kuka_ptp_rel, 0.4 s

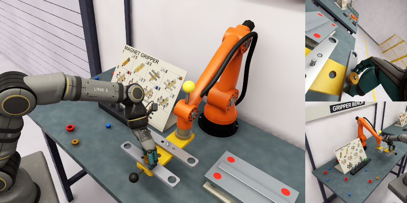R joints 18 19 14 96 -44 73 108, 469 -150 166, 0 0 -100, -12 -99 0, 44, tips 13 11 105, 17 68 105, 3 68 105. Torso joints 553. Base. Camera 204 -597 782, 42 68 -60, 86 -52 1

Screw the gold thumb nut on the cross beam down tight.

PTP_REL {A1 8.52, A2 -11.68, A3 -0.65, A4 14.13, A5 9.35, A6 -31.69, A7 -44.21}
